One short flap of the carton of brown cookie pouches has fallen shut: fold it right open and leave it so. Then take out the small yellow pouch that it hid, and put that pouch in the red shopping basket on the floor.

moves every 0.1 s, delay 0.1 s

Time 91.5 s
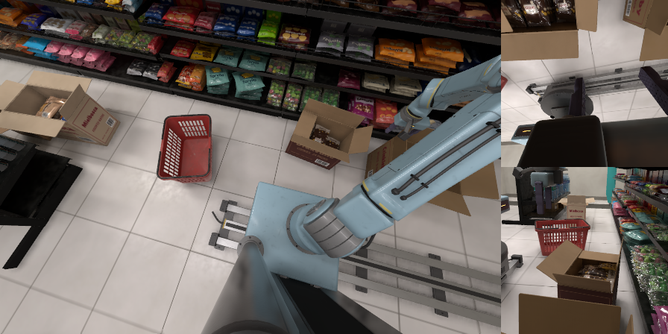C569 R641651350500600500597501476072e607543302

hold
R500502500
R500508500e500508500
R500516500e500517500
R500523500e500523500
R500526500e501524502
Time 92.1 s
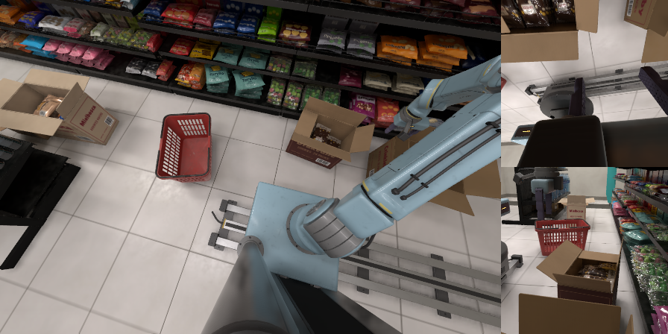C569 R641652349499600500597501476072e607542302

R500525500e501523501
R500524500e501523501
R500520500e500521500
R500520500e500520500
R500519500e500520500
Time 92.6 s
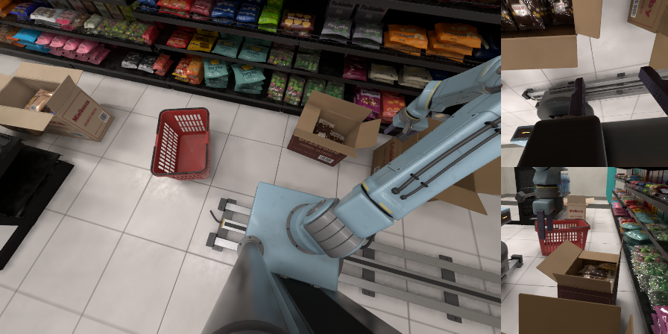C569 R641653350500600500597501476072e607543302

R500519500e500519499
R500514500e498517498
R500507500e498510498
hold
hold
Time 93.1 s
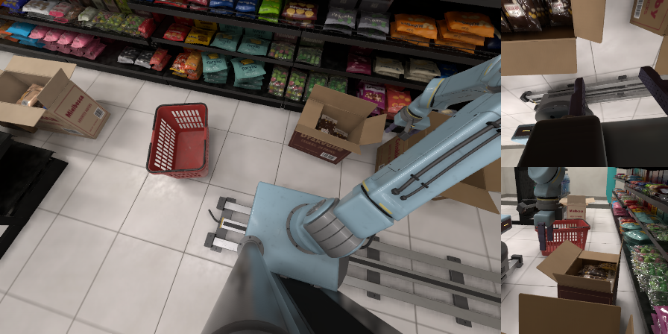C569 R641651350500600500597501476072e606543301

hold
hold
R494502509501501503494
R487505519502502506481
R480508531502503509500
R475508540503503512479
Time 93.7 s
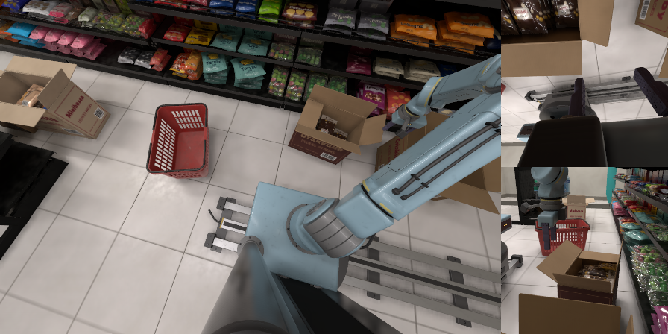C569 R638652353495600502597505474059e607545303

R471509544504504514500
R471510545505505514479
R470512547506505514500
R470513546506504514481
R471515544506504514500
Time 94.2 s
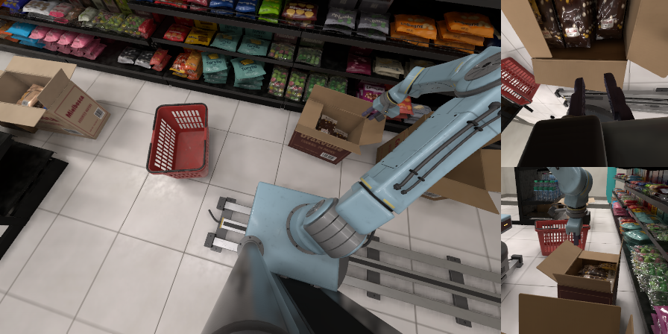C569 R623657377472595510590530468025e612557312

R472519542506504514488
R474525539506504514500
R476531535506503513493
R481536526505502511500
R485538518504502509500
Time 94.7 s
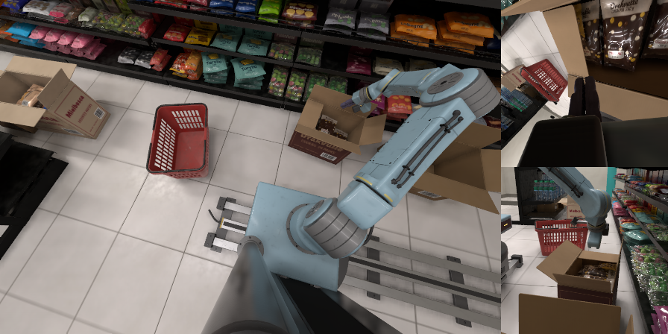C569 R608669398449584521577555467000e616578323

R491533510503501506500
R496522504503501503500
R499512501
hold
R500500500500500500500
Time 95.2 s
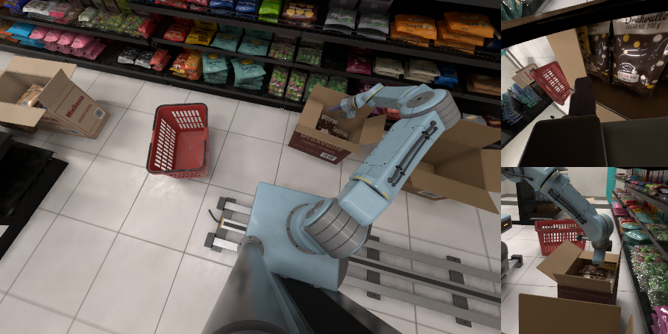C569 R603683403442577527570564469000e619594326

hold
R500502500
R498509501
R495518502
R492525504
R490529505499501501500
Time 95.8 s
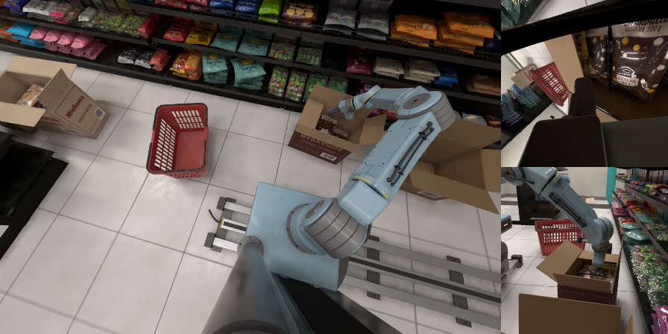C569 R602687404442577526570564469000e618597327

R488526506
R486521506
R487514506
R488509506
R493496504
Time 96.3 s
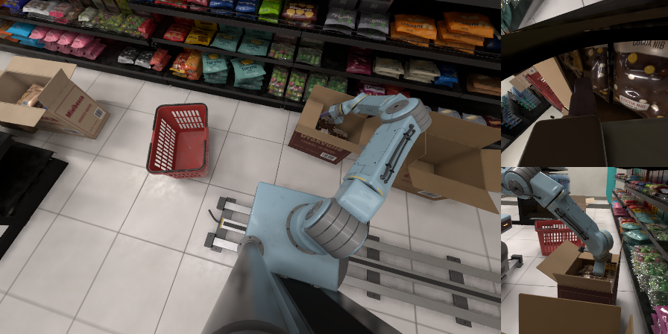C569 R596699407441576526569564468000e615607331

R496483502500500499500
R494471503500500498500
R489466505498500496500
R483464508496500492500
R479468510495500489500
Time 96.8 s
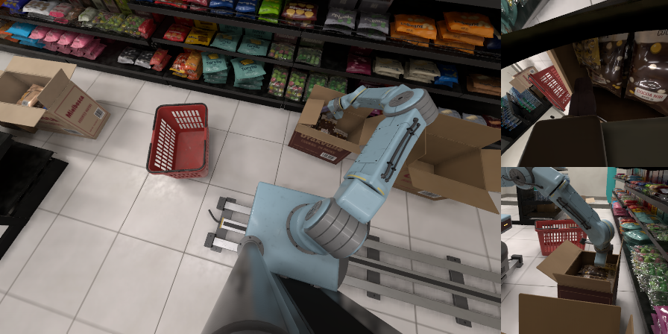C569 R591689409444579526571562467000e612597333

R473472514494500487500
R469480515494500487500
R465490517495500489500
R464500518495500490500
R464511517496500491500
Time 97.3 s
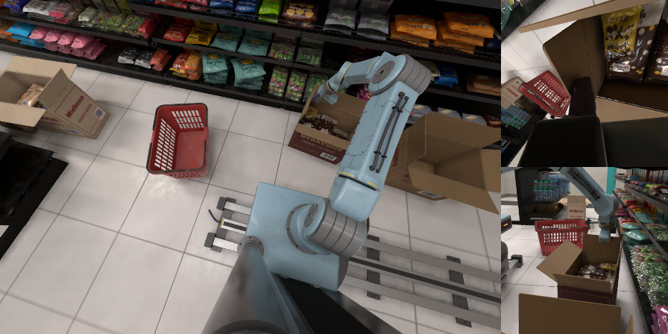C569 R576677416462591517583541462000e590581342

R466520516497500493500
R474528512497500495500
R481530509498500496500
R489526506
R493520503500500499500
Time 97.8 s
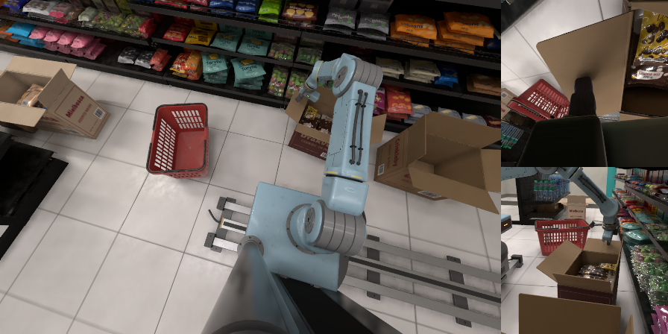C569 R561688423474596511587529460000e571591350

R497511501
hold
hold
hold
R504492499499500498514
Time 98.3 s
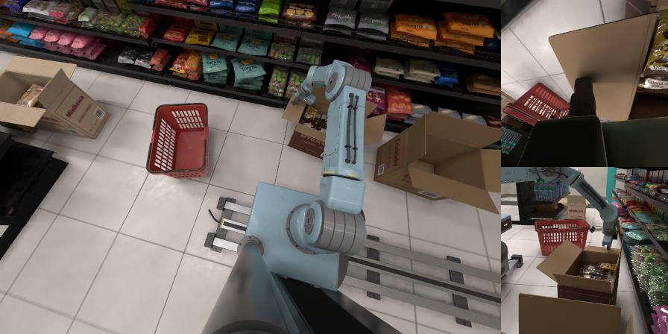C569 R559693424475596511587528460000e570596352

R510485496498500496540
R518480494498500494500
R527481491497500492540
R534487490495500490540
R536499490495500490539
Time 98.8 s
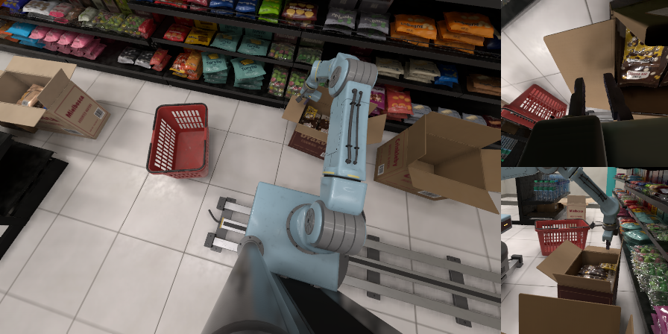C569 R566686421483598508589519459033e569588350

R528511493496500492500
R518519496498500495500
R508520498
R503516499499500499500
R500509500
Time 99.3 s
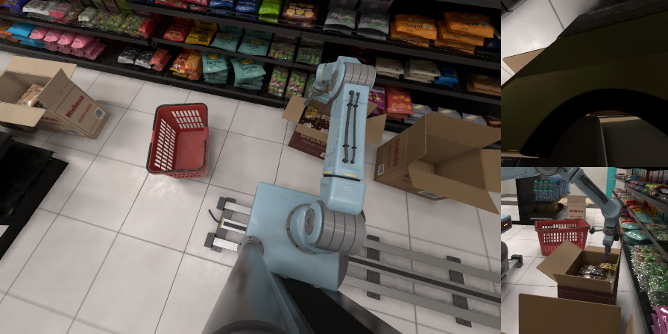C569 R579691418495600503591506458072e570593351

R499503500500500500500
hold
hold
R499507500500500499500
R498514500499499498500
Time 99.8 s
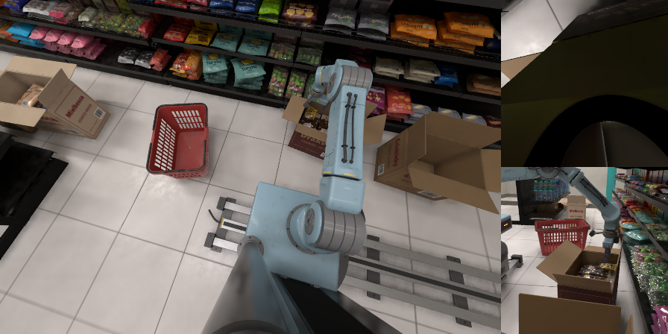C569 R579694418495600502591505458072e570595351

R498518499499499497500
R498517500
R499515500499500499500
R500511500499500499500
R500509500
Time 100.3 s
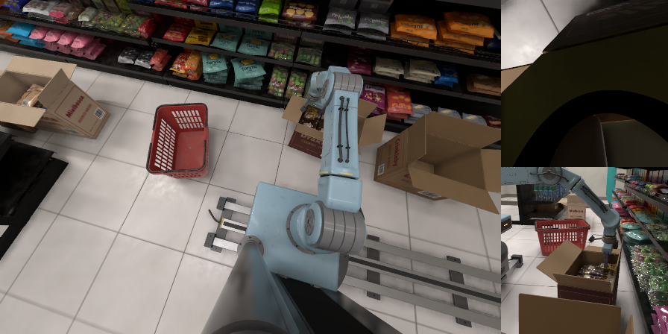C569 R578702418499600500591501459072e568602353

R499508500
R500505500
hold
R500500500
hold
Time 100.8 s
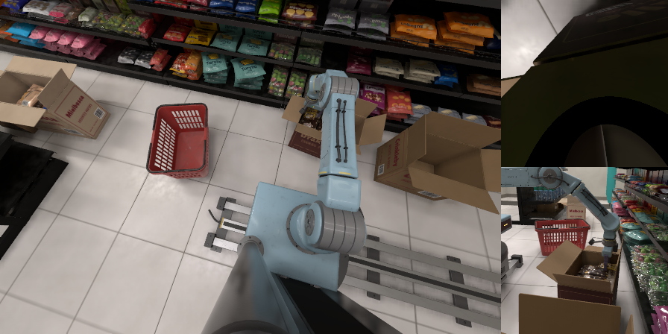C569 R578705418499600500591501459072e567605353

R500500500500500500460
R500500500500500500460
R501500500500500500460
R502500499500500500460
R502500499500500500490
R501500499500500500490
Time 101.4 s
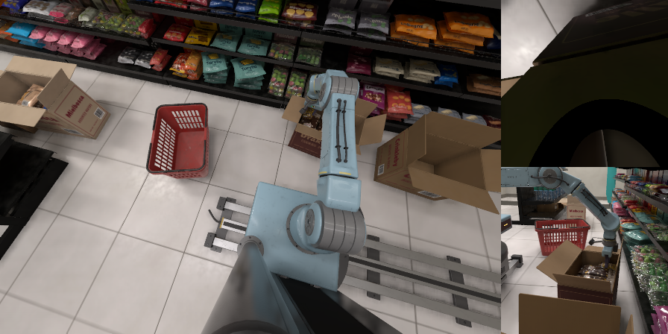C569 R578705418499600500591501459033e567604353

R501500499500500500490
R502500499500500500490
R502500499500500500490
R502500499500500500492
R502500499500500500491
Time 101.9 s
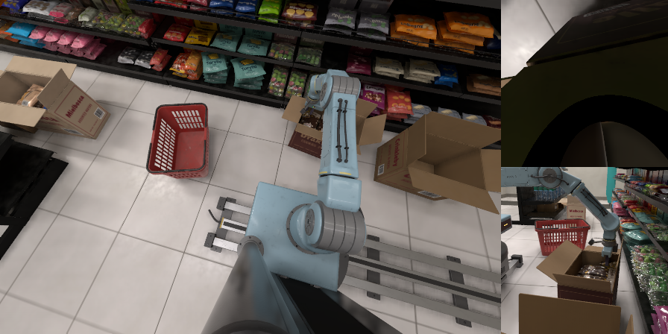C569 R579705417499600500591501459018e568604353

R501500500500500500495
R501499500
R501491499
R502480499
R502467500
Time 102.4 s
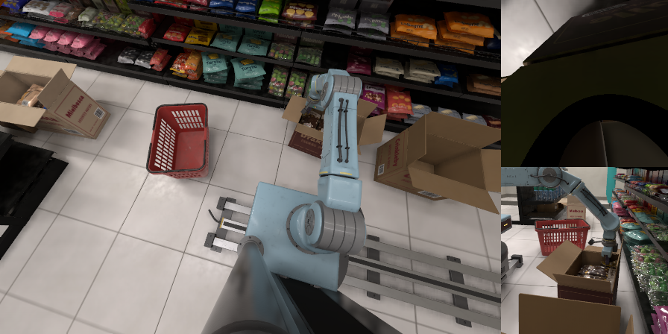C569 R580704417499600500591501459002e568602353

R502460499
R501456499
R498457497500501500500
R488460495500503501500
R476465492500505501500
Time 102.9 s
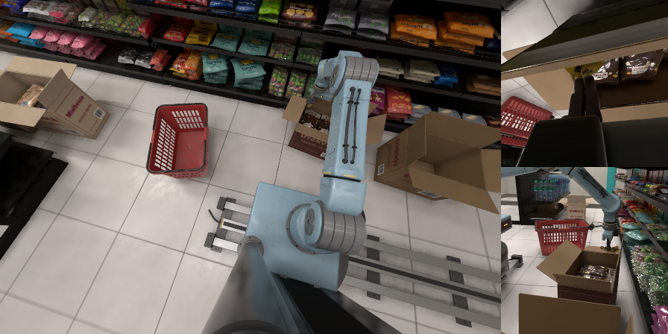C569 R580683416500600501591501459002e568585349

R463476488500508500500
R454488485500510500500e473474493
R450496484500511500500
R450497484500511500500
R449498484500511501500
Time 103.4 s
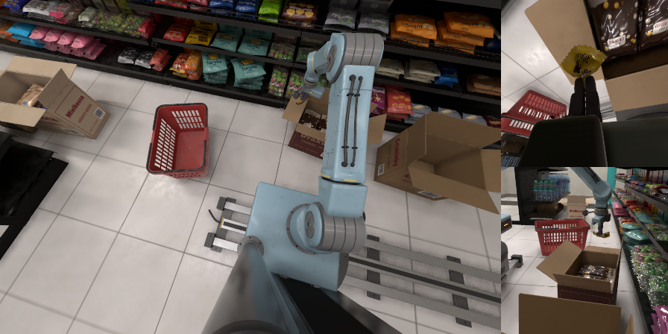C569 R561672409499600501584502445002e556569345

R450498484500511501500
R450497485500511500500
R449498485500511500500
R449498484500511501500
R451498484500511501500
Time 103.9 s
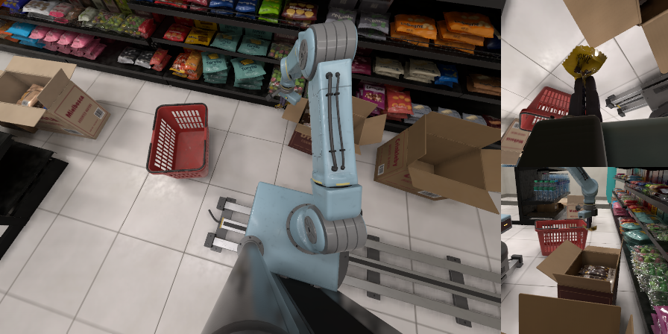C569 R533670400499600502570502429002e536562340

R450497485500511500500
R448497484500511500500
R449498484500511501500
R451498485500511501500
R449498484500511500500
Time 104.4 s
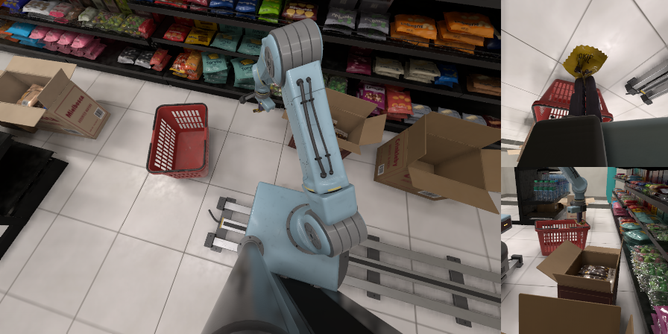C569 R506669391498600502554503416002e517560333

R449498484500511500500
R450498485501511500500
R451497485501511500500
R449497484500511501500
R448498484500511501500
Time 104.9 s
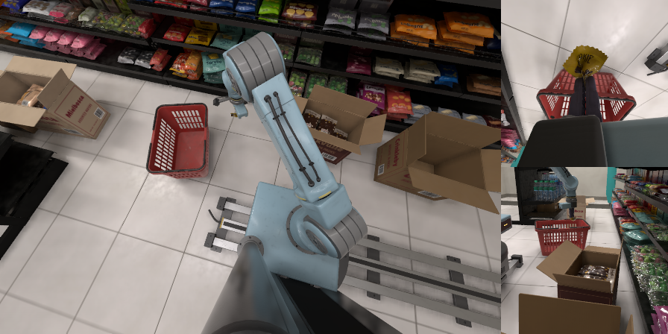C569 R479668382499600503535503406002e498561324

R450498484500511500500
R449498484501511500500
R451497485501510500500
R457498487500509500500
R467498490500507501500
